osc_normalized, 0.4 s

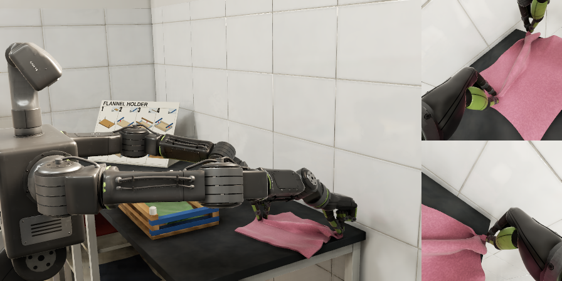R 755 -270 28, 28 0 -96, 96 0 28, 0, tips 14 41 125, 17 49 125, 6 45 63, -10 43 56, -22 42 51. L 645 -60 22, 1 -12 -99, -99 14 -3, 0, tips 14 -37 126, 16 -54 126, 7 -45 63, -10 -43 56, -22 -42 51. Base. Camera -138 -1168 549, 47 85 -21, 87 -49 -3

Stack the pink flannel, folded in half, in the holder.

[-0.011, 0.024, -0.021, 0.000, 0.000, 0.000, 0.99, 0.000, 0.000, 0.000, 0.000, 0.000, 0.000, 0.000, 0.000, 0.000, 0.000, 0.000, 0.000, 0.000, 0.000, 0.000, -0.021, 0.034, 0.003, 0.005, 0.000, 0.003, 1.00, 0.000, 0.000, 0.000, 0.000, 0.000, 0.000, 0.000, 0.000, 0.000, 0.000, 0.000, 0.000, 0.000, 0.000, 0.000, 0.000, 0.000, 0.000]
